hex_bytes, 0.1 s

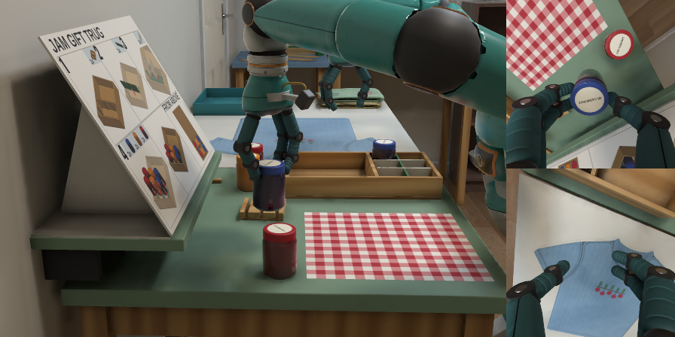R 217 291 1479, -1 100 0, -94 -1 -33, 58, tips 0 -38 146, 12 37 147, -12 37 146. L 18 286 939, -1 100 1, -70 0 -71, 40, tips 0 29 144, 12 -29 146, -12 -27 146. Base. Camera 427, 0 29 96, 100 1 0

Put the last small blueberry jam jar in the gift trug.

80080080080080080089C8008008008008008008008008008046CB79B8067F88F7CDE800800800800800800800800800800800800
